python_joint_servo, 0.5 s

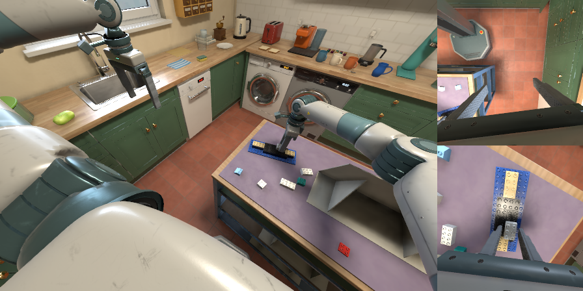R joints 80 5 -96 57 -94 79 -47, 719 -1 919, -1 0 -100, 98 17 -1, 45. L joints 13 105 -3 116 108 -92 25, 400 543 1204, 0 0 -100, 0 100 0, 128. Torso joints 809. Base. Camera 121 42 1529, 54 32 -78, 51 -86 0
right.servo_j([1.398, 0.091, -1.677, 0.999, -1.647, 1.380, -0.822])
right.gripper.move(0.045)
left.servo_j([0.224, 1.838, -0.047, 2.032, 1.885, -1.613, 0.433])
left.gripper.move(0.128)
torso.move(0.809)
base.move(0.000, 0.000, 0.000)

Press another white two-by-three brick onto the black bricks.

right.servo_j([1.416, 0.099, -1.670, 1.019, -1.639, 1.397, -0.813])
right.gripper.move(0.042)
